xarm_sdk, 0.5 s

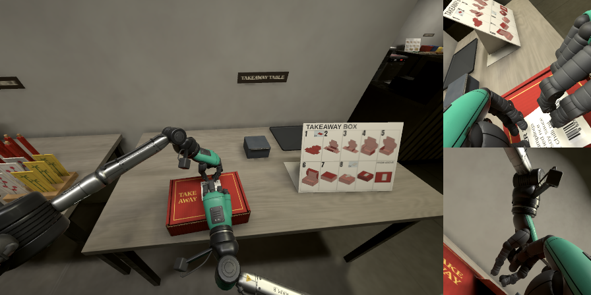R 425 -4 919, 81 -3 -58, 58 15 80, 32, tips 15 22 125, 24 69 125, 7 69 125, -10 40 66, -22 39 60. L 506 -1 906, -3 3 -100, -19 98 4, 12, tips 15 -34 125, 24 -60 126, 6 -60 125, -10 -40 66, -21 -39 59. Base. Head -5 35. Camera 119 -8 1366, 77 -7 -63, -9 -100 1
right.set_servo_cartesian([424.8, -3.7, 918.8, 126.2, 7.8, 93.9])
right.set_gripper_position(284)
right.move_thumb(14.7, 22.1, 124.7)
right.move_index(24.0, 69.4, 125.2)
right.move_middle(6.8, 68.9, 125.0)
right.move_ring(-9.7, 40.2, 65.9)
right.move_little(-21.6, 38.9, 59.7)
left.set_servo_cartesian([505.8, -0.9, 905.5, 177.8, -1.6, -169.1])
left.set_gripper_position(104)
left.move_thumb(15.2, -33.6, 124.7)
left.move_index(23.9, -60.4, 125.9)
left.move_middle(6.5, -60.3, 125.3)
left.move_ring(-9.8, -40.2, 66.1)
left.move_little(-21.1, -39.0, 59.2)
base.move(0.0, 0.0, 0.0)
head.move(-4.9, 35.1)

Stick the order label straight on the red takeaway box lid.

right.set_servo_cartesian([424.5, -4.1, 904.1, 133.0, 7.9, 94.8])
right.set_gripper_position(292)
right.move_thumb(14.3, 21.6, 124.9)
right.move_index(23.9, 69.5, 125.2)
right.move_middle(6.8, 69.0, 125.0)
right.move_ring(-9.7, 40.2, 65.1)
right.move_little(-21.5, 38.9, 59.8)
left.set_servo_cartesian([503.4, -0.5, 898.4, 178.1, -2.7, -169.1])
left.set_gripper_position(105)
left.move_thumb(15.4, -33.4, 124.5)
left.move_index(24.0, -61.1, 126.0)
left.move_middle(6.7, -61.0, 125.9)
left.move_ring(-10.0, -39.8, 66.0)
left.move_little(-20.9, -39.0, 59.2)
base.move(0.1, 0.0, 0.0)
